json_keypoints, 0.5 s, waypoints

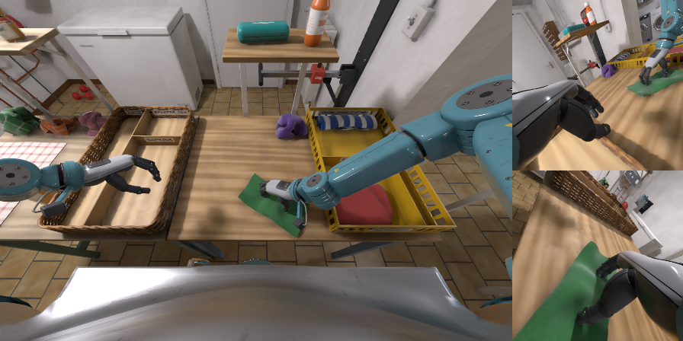R 361 -64 21, 0 1 -100, 63 78 1, 83, tips 14 -2 124, 21 95 125, 4 97 125. L 353 295 162, -2 -40 -92, -84 50 -20, 25, tips 15 -27 124, 21 -67 126, 4 -67 126. Base. Head 0 57. Camera 127 0 582, 54 0 -84, 0 -100 0
{"right": {"points": [360.3, -64.6, 140.9, 328.7, -103.6, 20.4, 392.9, -23.5, 21.5], "thumb": [14.3, -1.8, 124.5], "index": [20.6, 94.6, 125.1], "middle": [4.5, 97.0, 125.0]}, "left": {"points": [354.8, 342.5, 272.0, 334.0, 305.8, 157.5, 371.7, 283.6, 166.4], "thumb": [14.8, -27.1, 124.3], "index": [20.9, -66.8, 125.6], "middle": [4.0, -66.8, 125.5]}, "base": [0.0, 0.0, 0.000], "head": [0.001, 1.000]}

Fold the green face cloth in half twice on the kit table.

{"right": {"points": [342.9, -72.9, 139.9, 300.1, -107.6, 19.2, 387.9, -36.3, 20.6], "thumb": [15.3, -8.5, 123.6], "index": [20.8, 101.0, 125.1], "middle": [4.2, 101.5, 124.9]}, "left": {"points": [354.7, 342.3, 271.9, 334.0, 305.5, 157.4, 371.5, 283.5, 166.3], "thumb": [14.9, -27.6, 124.3], "middle": [4.0, -66.0, 125.5]}, "base": [0.0, -0.1, 0.000]}
